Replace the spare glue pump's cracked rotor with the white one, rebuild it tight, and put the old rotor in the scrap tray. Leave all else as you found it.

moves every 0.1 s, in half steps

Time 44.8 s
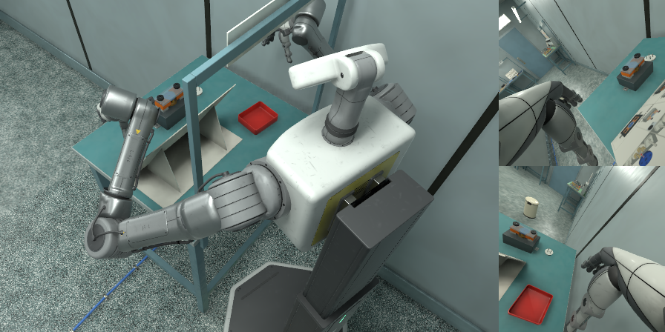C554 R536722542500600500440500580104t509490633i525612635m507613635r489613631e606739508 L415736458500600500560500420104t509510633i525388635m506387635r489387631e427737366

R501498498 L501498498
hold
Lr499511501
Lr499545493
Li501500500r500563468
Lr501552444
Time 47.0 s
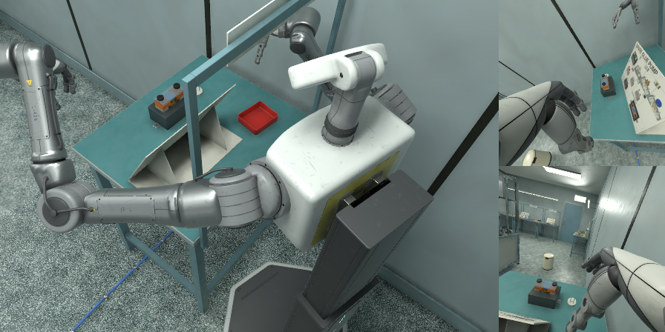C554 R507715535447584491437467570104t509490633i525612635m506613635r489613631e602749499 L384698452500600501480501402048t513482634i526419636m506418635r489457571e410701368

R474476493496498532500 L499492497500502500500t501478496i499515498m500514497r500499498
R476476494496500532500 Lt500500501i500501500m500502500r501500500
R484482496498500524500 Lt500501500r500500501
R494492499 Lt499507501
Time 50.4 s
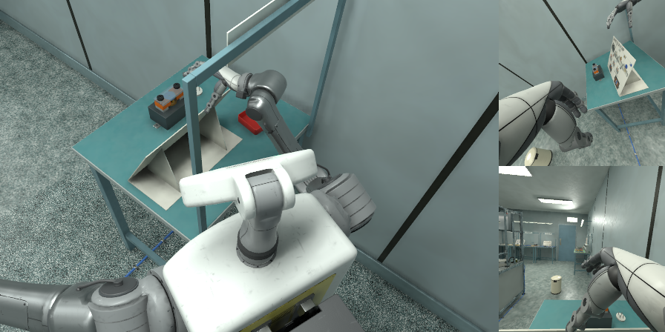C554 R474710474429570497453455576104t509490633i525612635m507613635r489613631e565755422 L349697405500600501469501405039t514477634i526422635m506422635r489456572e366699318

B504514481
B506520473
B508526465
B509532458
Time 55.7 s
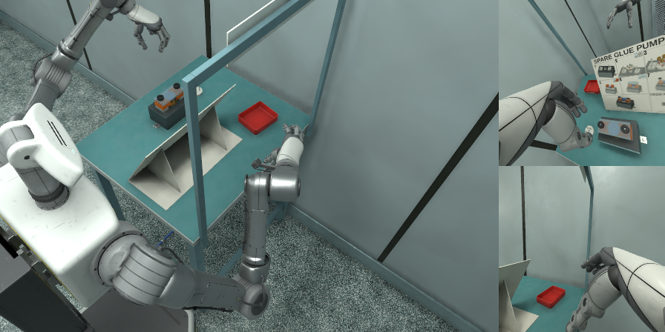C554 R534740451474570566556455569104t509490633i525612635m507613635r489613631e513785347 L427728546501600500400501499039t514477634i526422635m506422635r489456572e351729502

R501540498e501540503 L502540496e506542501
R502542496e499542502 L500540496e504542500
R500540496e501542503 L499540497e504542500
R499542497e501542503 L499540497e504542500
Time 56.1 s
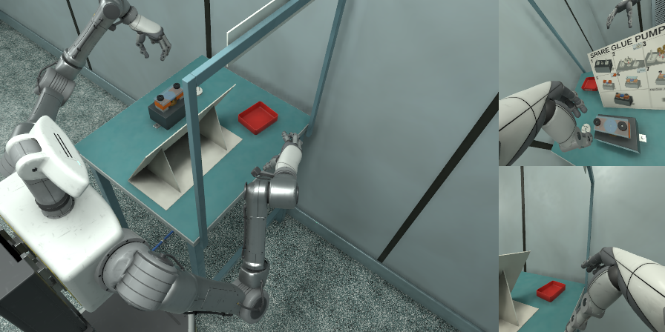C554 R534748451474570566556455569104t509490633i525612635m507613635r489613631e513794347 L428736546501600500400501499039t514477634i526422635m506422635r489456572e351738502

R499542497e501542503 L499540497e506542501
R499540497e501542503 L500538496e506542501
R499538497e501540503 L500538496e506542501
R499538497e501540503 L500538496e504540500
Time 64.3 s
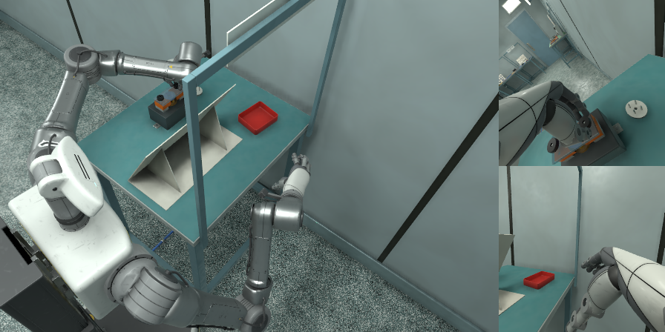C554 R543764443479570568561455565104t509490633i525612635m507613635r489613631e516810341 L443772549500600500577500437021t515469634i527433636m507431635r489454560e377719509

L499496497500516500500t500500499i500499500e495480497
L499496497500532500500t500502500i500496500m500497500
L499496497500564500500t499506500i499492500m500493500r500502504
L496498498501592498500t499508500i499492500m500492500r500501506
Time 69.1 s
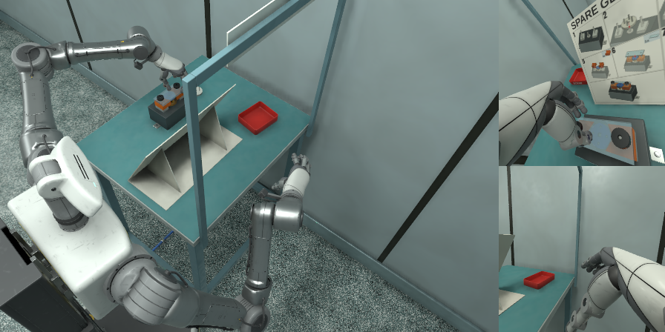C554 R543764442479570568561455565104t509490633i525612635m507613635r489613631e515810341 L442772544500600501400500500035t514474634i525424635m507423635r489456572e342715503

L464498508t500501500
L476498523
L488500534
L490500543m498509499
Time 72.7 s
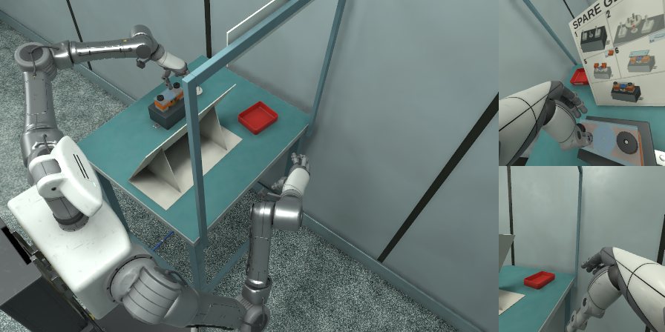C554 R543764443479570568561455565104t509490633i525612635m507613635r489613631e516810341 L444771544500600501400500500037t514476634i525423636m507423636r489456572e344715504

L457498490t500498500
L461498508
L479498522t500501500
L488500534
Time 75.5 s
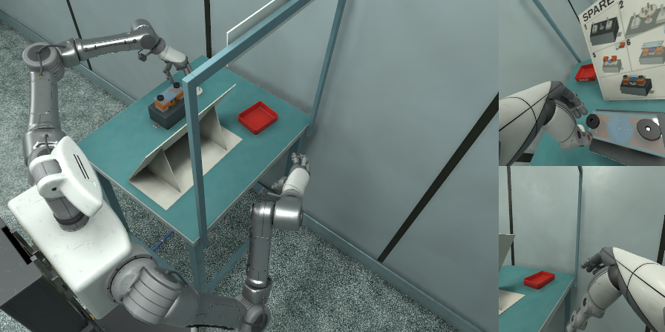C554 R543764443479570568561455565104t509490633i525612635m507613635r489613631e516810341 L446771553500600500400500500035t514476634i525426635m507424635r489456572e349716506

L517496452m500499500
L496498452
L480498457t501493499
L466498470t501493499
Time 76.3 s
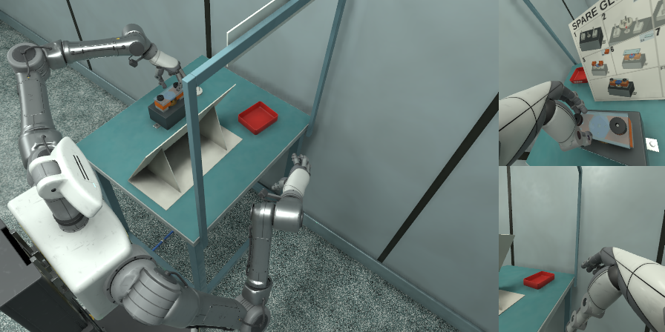C554 R543764442479570568561455565104t509490633i525612635m507613635r489613631e516810341 L439771546501600500400501501041t514476634i526424635m509414637r489456572e339714502

L490500543m498508498
L492500544m498512498e525502509
L492500544m499513498
L504500530i497511499m499505499
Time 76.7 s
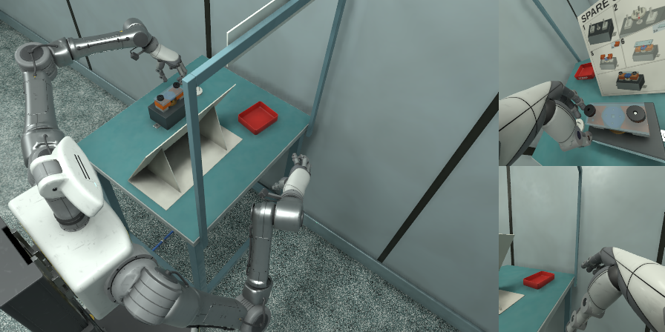C554 R543764443479570568561455565104t509490633i525612635m507613635r489613631e516810341 L438771556500600500400500500038t514476634i526417636m507426635r489456572e344715504

L526500507i498512499m500499500
L541496488i499507499m500496500
L544496474i501500500m501497501
L532498463i501497500
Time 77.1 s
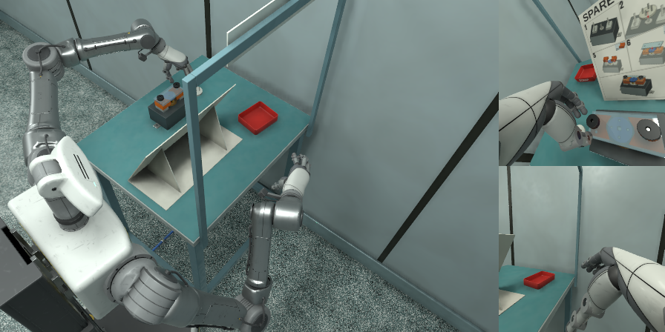C554 R543764443479570568561455565104t509490633i525612635m507613635r489613631e516810341 L446771553500600500400500500035t514476634i525426635m507423635r489456572e349716505

L516498454
L495498463t500499500
L480498491t501494500i500499501
L477498508t501493500
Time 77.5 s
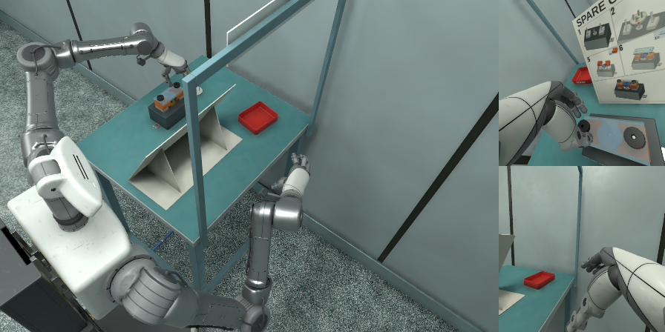C554 R543764442479570568561455565104t509490633i525612635m507613635r489613631e516810341 L444771549500600500400500500037t514476634i526423635m507423635r489456572e345715504

L486498508t500498500
hold
Lt500501500
hold
hold
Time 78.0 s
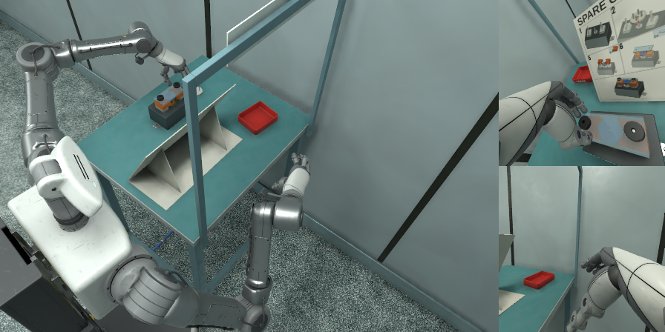C554 R543764443479570568561455565104t509490633i525612635m507613635r489613631e516810341 L443771549500600500400500500036t514475634i526423636m507423635r489456572e345715504

Lt500498500i500503500m500502500
Lt501495500i500507500m500505500
Lt501495500m500505500
Lt501495500i500507500m500505500
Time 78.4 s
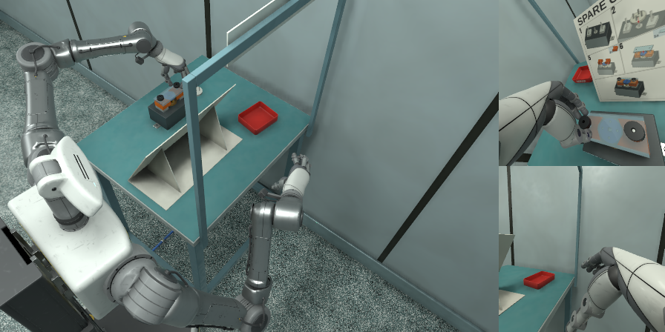C554 R543764443479570568561455565104t509490633i525612635m507613635r489613631e516810341 L443771549500600500400500500026t515471634i526429636m507428635r489456572e345715504

Lt501496500i500507500m500505500
Lt501496500i500507500m500505500
Lt500501500i500502499m500505500
Lm500506500
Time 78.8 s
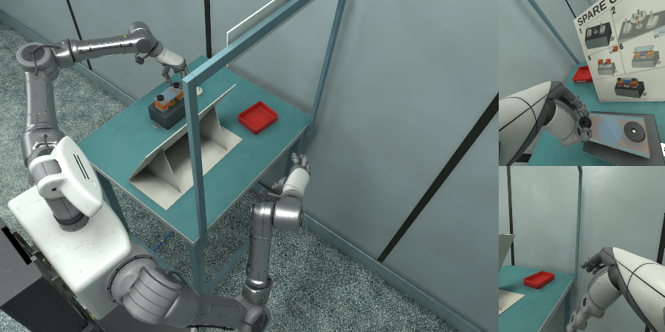C554 R543764443479570568561455565104t509490633i525612635m507613635r489613631e516810341 L443771549500600500400500500021t515470635i526432636m507433636r489456572e345715504

Lt501494499i499506499m500502499r500500499
Lt501487497i498509498m499503498r500500497
Lt502481495i498512497m499506496
Lt501486496i498509497m500505497r500500497
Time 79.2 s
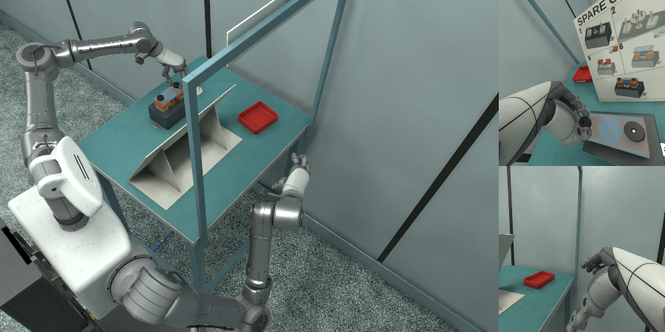C554 R543764443479570568561455565104t509490633i525612635m507613635r489613631e516810341 L443771549500600500400500500018t516468634i526434636m506434635r489456569e345715504

L499498497500494500500t501487497i498510497m500505498r500500497
L498498499500460500500t501487496r500500497
L498498499502426501500t501486496r500500497
L497498496502412501500t501485496i498511497m500506498r500499497
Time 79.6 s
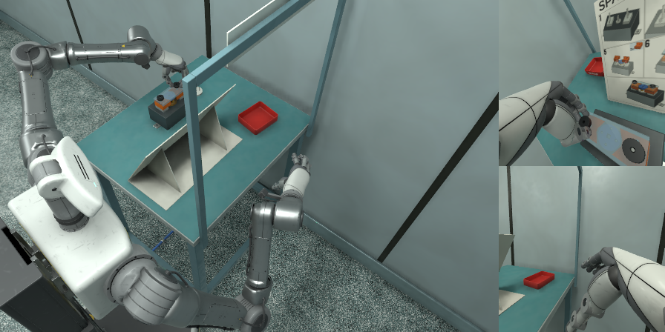C554 R543764443479570568561455565104t509490633i525612635m507613635r489613631e516810341 L443771550499600500404499473018t516467634i526433636m507433635r489456565e341713503

L500498496501410498500t501483495i498513496m500507497r500499497
L500498496501406498500t501483495r500499497e511498504
L500498496502404501500t501483495r500499497
L500496496502402501500t501483495
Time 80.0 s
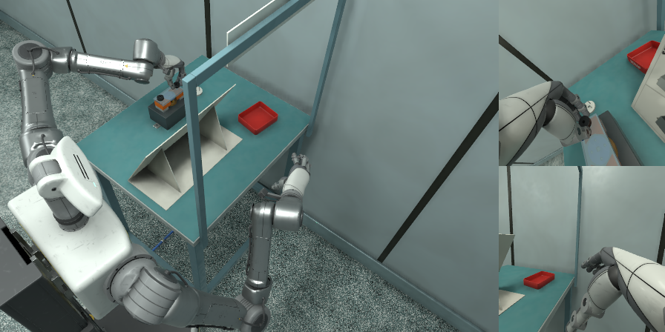C554 R543764443479570568561455565104t509490633i525612635m507613635r489613631e516810341 L443771549500600499450499413017t516467634i527434636m507433635r489454561e342713503

L502496496502400501500t501483495r500499499
L501496498502400501500t501483495
L502496496502400501500t501483495e592506523
L500496496501400503500t501483495
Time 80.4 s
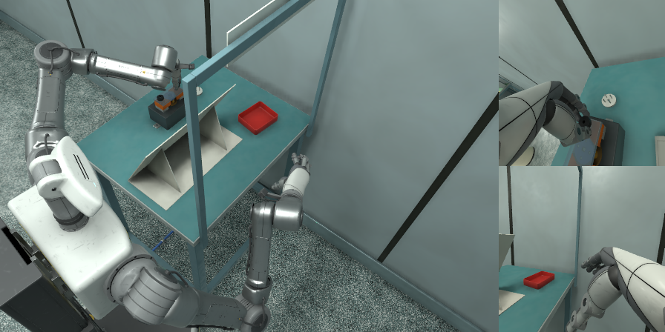C554 R543764443479570568561455565104t509490633i525612635m507613635r489613631e516810341 L443771549502600499521499402017t516467634i527434636m507434635r489454560e357715507

L500496496500400504500t501483495
L502498496500402504500t501483495e606484506
L502498496500402504500t501483495e609450493
L500494496501400503500t501483495e610432483
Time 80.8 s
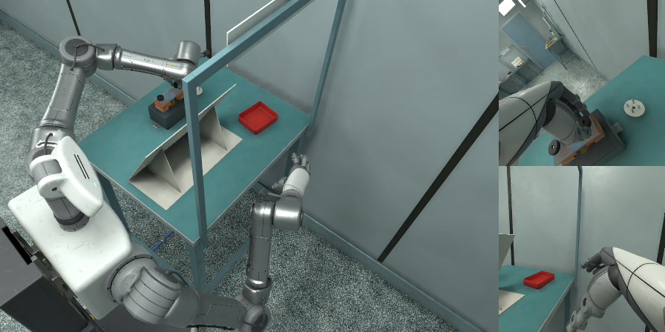C554 R543764443479570568561455565104t509490633i525612635m507613635r489613631e516810341 L443771549501600499581499441017t516467634i527434636m507434635r489454560e376711508

L499494497501402503500t501483495e612436475
L499492497501430503500t501483495e585458478
L499492497499468502500t501483495e547484489
Lt501483495e520500497
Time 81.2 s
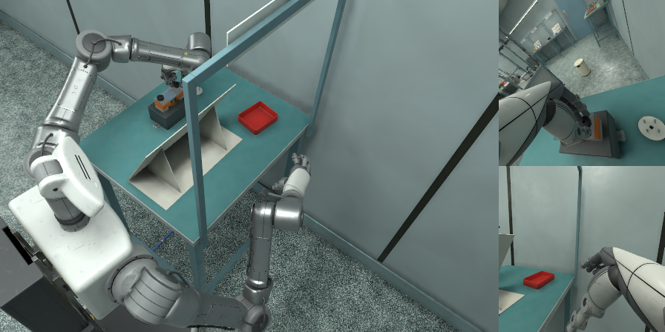C554 R543764443479570568561455565104t509490633i525612635m507613635r489613631e516810341 L443771549500600499598500479017t516467634i527434636m507434635r489454560e391701504

L497496496t501483495
Lt501483495
Lt501483495
Lt501483495
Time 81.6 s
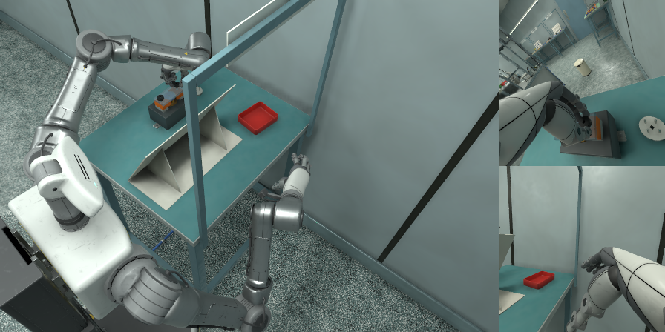C554 R543764443479570568561455565104t509490633i525612635m507613635r489613631e516810341 L443770549500600499598500478017t516467634i527434636m507434635r489454560e391701504

L496482498502504501500t501483495e505490496
L495460502502512501500t501483495e495478493
L483460507500534500500t501483495e472474496
L469476515498560499500t501483495
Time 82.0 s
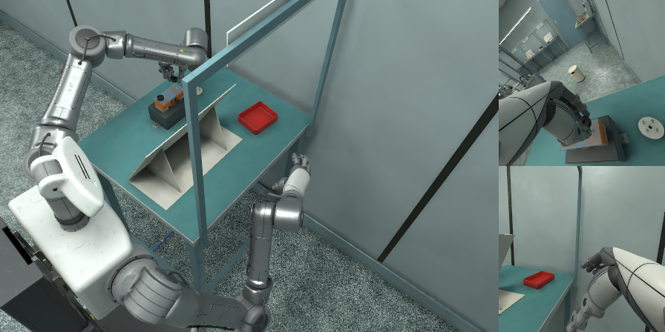C554 R543764442478570568561455565104t509490633i525612635m507613635r489613631e516810341 L441764551499600499592500461017t516467634i527434636m507434635r489454560e388696503

L461494522500574500500t501483495
L461506522501578498500t501483495
L462512520501578498500t501483495
L462512520501578498500t501483495e401510494
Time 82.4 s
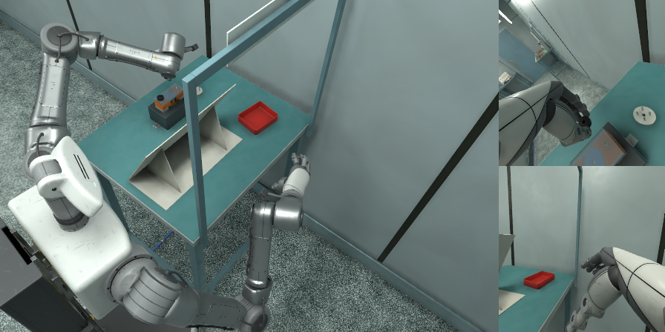C554 R543764443479570568561455565104t509490633i525612635m507613635r489613631e516810341 L433766556499600500556500417017t516467634i527434636m507434635r489454560e368696504

L462510520501580498500t501483495e402510487
L462510520501580498500t501483495e402514483
L461512522501580498500t501483495e406518480
L459514521499578497500t501483495e412518477
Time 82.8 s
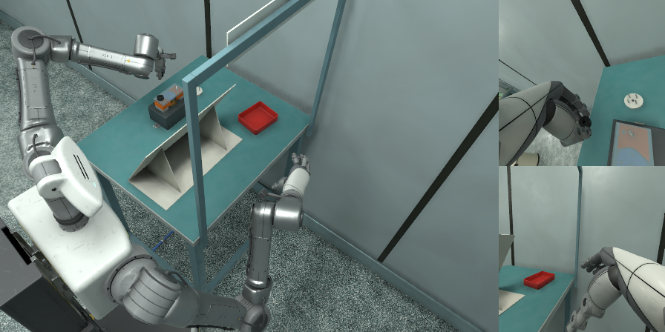C554 R543764443479570568561455565104t509490633i525612635m507613635r489613631e516810341 L426768560499600500508500400017t516467634i527434636m507434635r489454560e347698500

L459516521499578497500t501483495e424518477
L461522522501578498500t501483495e437518477
L468546517502564496500t501483495e463520489
L478578511500544496500t501483495
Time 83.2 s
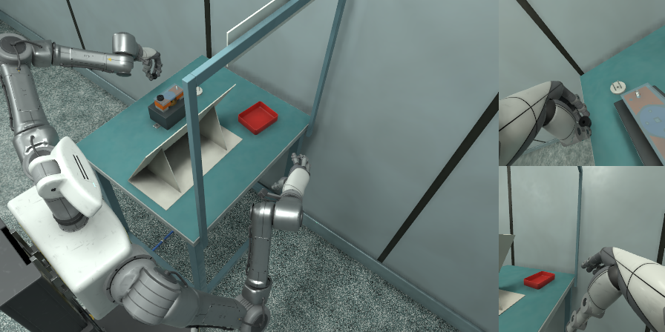C554 R543764443479570568561455565104t509490633i525612635m507613635r489613631e516810341 L418777565499600500452500412017t516467634i527434636m507434635r489454560e334702496

L490596506499524497500t501483495
L496602503t501483495
L499584497t501483495
L497558496t501483495
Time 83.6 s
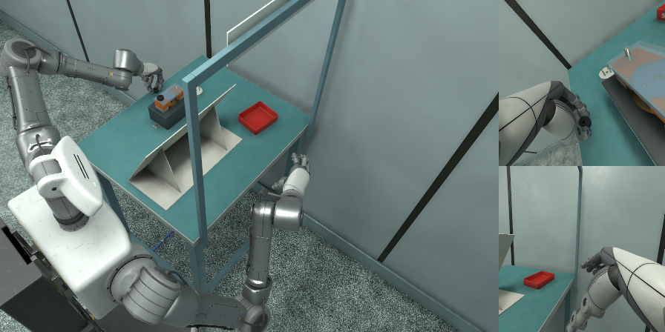C554 R543764443479570568561455565104t509490633i525612635m507613635r489613631e516810341 L417796566499600500446499416017t516467634i527434636m507434635r489454560e335709499

L499536497t501483495
L499524497t501483495i497513496
L500512496t501483495
Lt501483495
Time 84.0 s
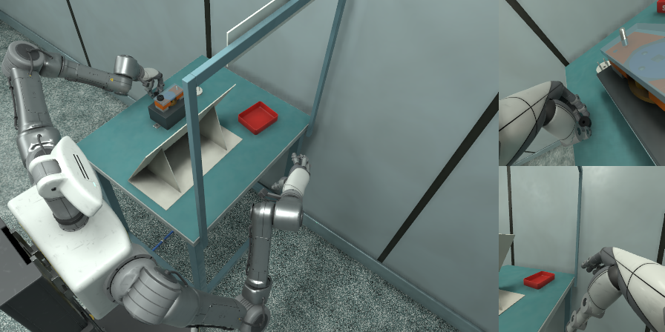C554 R543764443479570568561455565104t509490633i525612635m507613635r489613631e516810341 L417801566500600500447500416017t516467634i527434637m507434635r489454560e336711500

L499498497t501483495
Lt501483495m500506498
Lt501483495
L501498498t501483495
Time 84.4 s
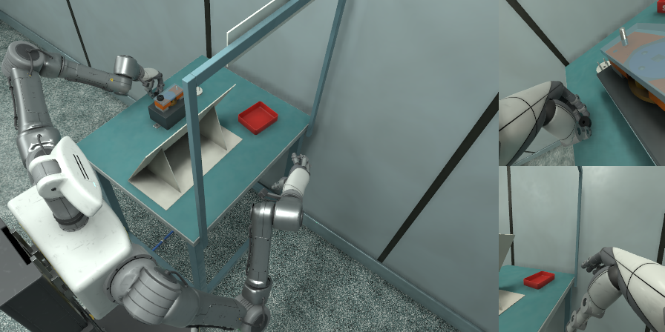C554 R543764443479570568561455565104t509490633i525612635m507613635r489613631e516810341 L417801566500600500447500415017t516467634i527434637m507434635r489454560e336712500

Lt501483494i497513495
Lt501483494
Lt501483495
L501498498t501482495i497512496
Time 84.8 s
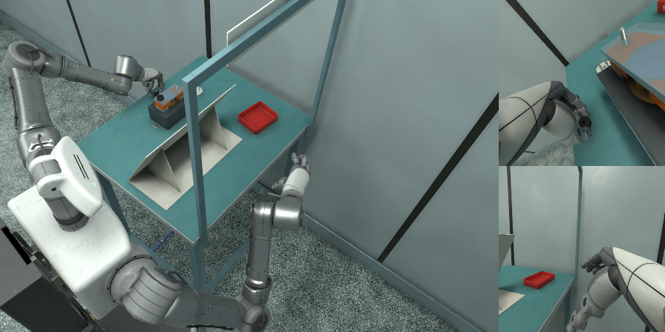C554 R543764443479570568561455565104t509490633i525612635m507613635r489613631e516810341 L417801566500600500447500415017t516468634i527435636m507434635r489454560e336712500

Lt501482495
Lt501482495
Lt501482495
Lt501482495
Lt500488497i498508498m500503499
Lt500497500i500502500m500501500
Lt500501500i500499500m500499500
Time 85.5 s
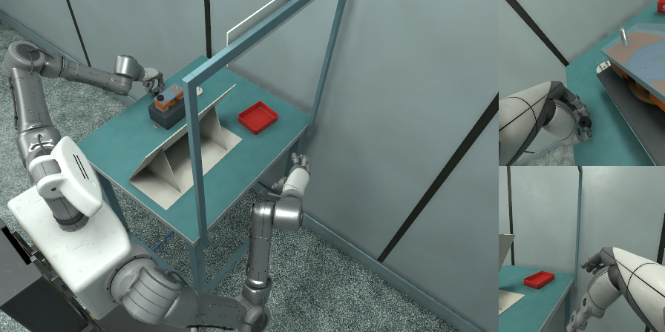C554 R543764443479570568561455565104t509490633i525612635m507613635r489613631e516810341 L417801566500600500447500415019t515469635i527434637m507434635r489454560e336712500

hold
Lt500500499i500499499
Lt500501500m500499500
Lt500503500i500496500m500496500
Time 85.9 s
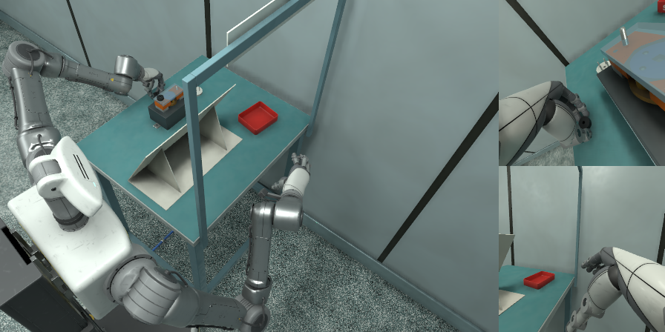C554 R543764443479570568561455565104t509490633i525612635m507613635r489613631e516810341 L417801566500600500447500415023t515471634i527432636m507432635r489454560e336712500

L499496497t499507500i499490500m500490500r500502504
L499488497t499507500i499490500m500491500r500503507
L501468498t499503500i499494499r500503507
L502446496r500501506e499474493
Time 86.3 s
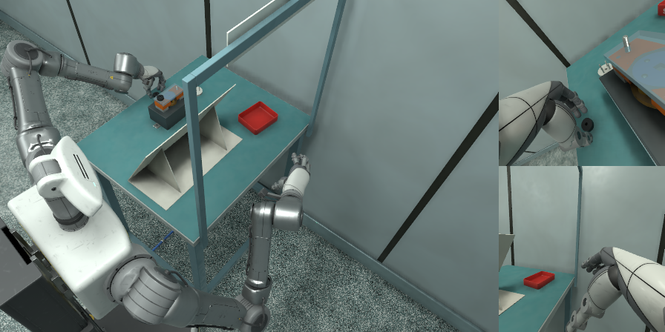C554 R543764443479570568561455565104t509490633i525612635m507613635r489613631e516810341 L417797566500600500447500415038t514477634i526422635m507423635r489457568e336711500

L500418496t500498500r500500504e493464487
L501400494502502501500i500501500e488466484
L504392489500508500500t500499500e486468483
L511400472500522500500r500500501e485472482
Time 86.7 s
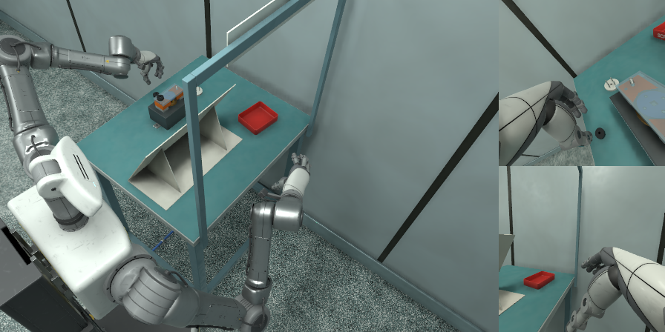C554 R543764443479570568561455565104t509490633i525612635m507613635r489613631e516810341 L418777565500600500443501418037t514475634i526423635m507423635r489457571e332703496

L522426444499546502500e483478481
L531450419499566502500e484484484
L537464408500576500500
L538472407500578500500
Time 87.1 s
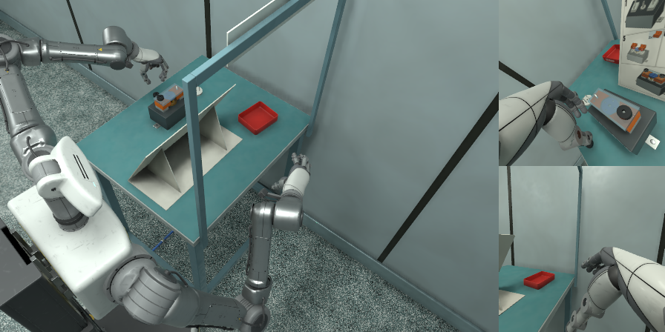C554 R543764443479570568561455565104t509490633i525612635m507613635r489613631e516810341 L424767548500600501412501453036t514475634i526423635m507423635r489457571e327700492

L538476407497578501500
L534484414497572501500
L526510437498554499500
L514534462498532499500
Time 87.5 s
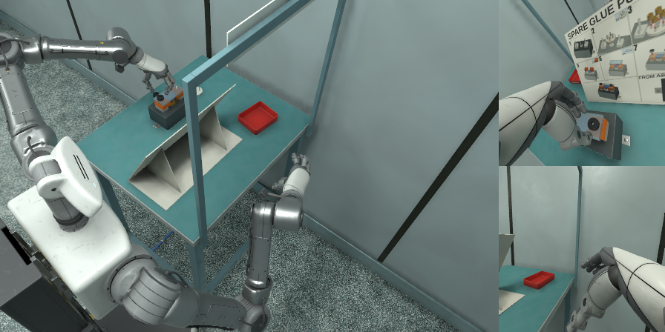C554 R543764443479570568561455565104t509490633i525612635m507613635r489613631e516810341 L430767533500600501400500497036t514475634i526423635m507422635r489457571e329699492

L505538482497514501500
L502528492
L500512496
hold
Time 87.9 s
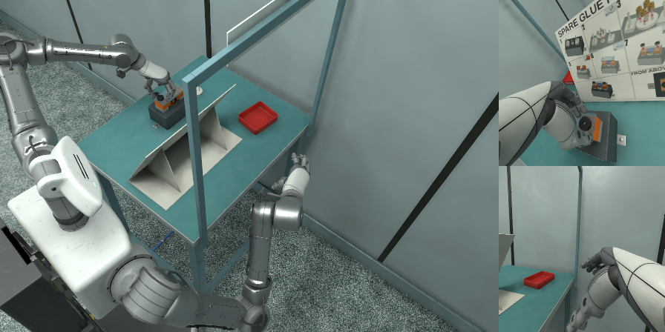C554 R543764443479570568561455565104t509490633i525612635m507613635r489613631e516810341 L430772532500600500400500500036t514475634i526423635m507423635r489457571e330700494

hold
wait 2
L499498497t500497500i500502500m500503500
Lt501495500i500504500m500505500
L499498497t501495500i500504500m500505500
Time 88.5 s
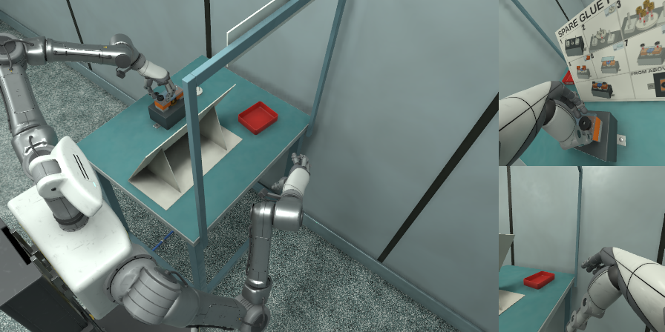C554 R543764443479570568561455565104t509490633i525612635m507613635r489613631e516810341 L430772532500600500400500500032t515473634i526425635m507425635r489457571e330700494

L498498499500494500500t501495500i500504500m500505500
L498498499500468500500t501496500i500504500m500505500
L499498497500440500500t500501500i500504500m500505500e484492487
L500498496501426498500i500504500m500505500
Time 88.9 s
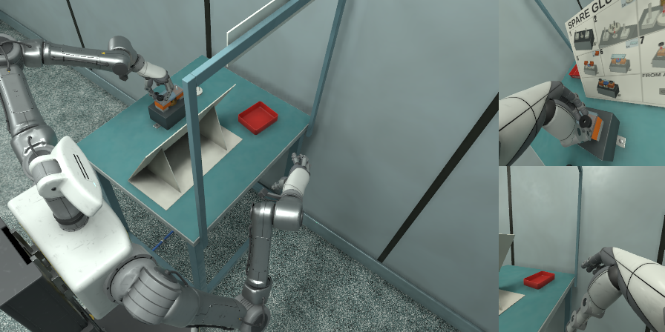C554 R543764443479570568561455565104t509490633i525612635m507613635r489613631e516810341 L430772533499600500403499478023t515469634i526430635m507431635r489457571e328700492

L502496492501420498500i500499500m500502500
L501498494501416498500t501486497i499504499m499505498r500500498
L500498496503408499500t503475492i498510496m499511494r500500497
L502498496502398501500t503469488i498514495m499515493r500500497
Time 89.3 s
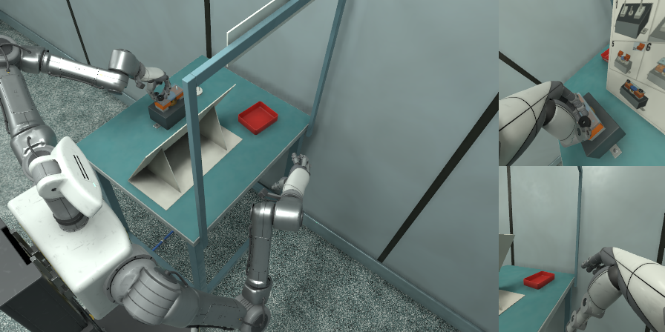C554 R543764443479570568561455565104t509490633i525612635m507613635r489613631e516810341 L430772532500600499434499425018t516467634i525432635m507433635r489457570e328701492

L502498496502390501500t503471489i498514495r500500497e576488537
L504496497502388501500t503471489r500500497
L503496499502388501500t502472489i498514495r500500497
L501496498501388503500t502471489r500499497e617482532
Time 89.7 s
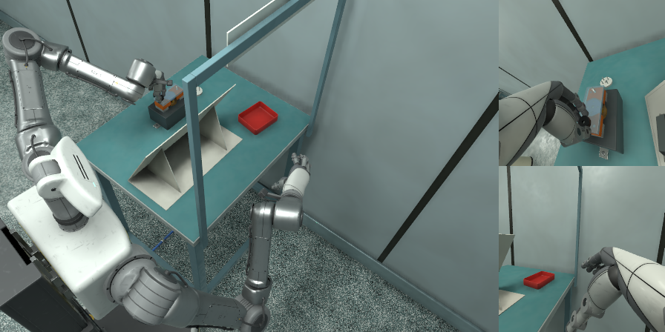C554 R543764443479570568561455565104t509490633i525612635m507613635r489613631e516810341 L430772532501600499499499400017t516467634i526433635m506434635r489457566e344698499

L501496498501388503500t503471488r500499497
L501496498501386503500t502471488r500499497e615486520
L502496496500412504500t502471488r500499497
L501496498500456504500t502471489
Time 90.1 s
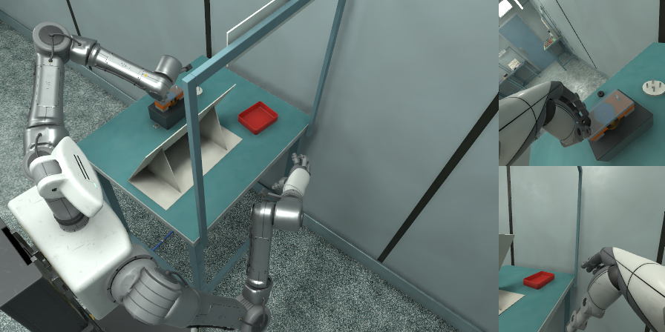C554 R543764443479570568561455565104t509490633i525612635m507613635r489613631e516810341 L430772532501600500575499434017t516466633i526433635m506434635r489455562e364695503

L501496498501488503500t502472489r500499499
Lt502472489r500498499
Lt501475491i497513496m500512495
Lt500487496i499506498m500506497r500500499
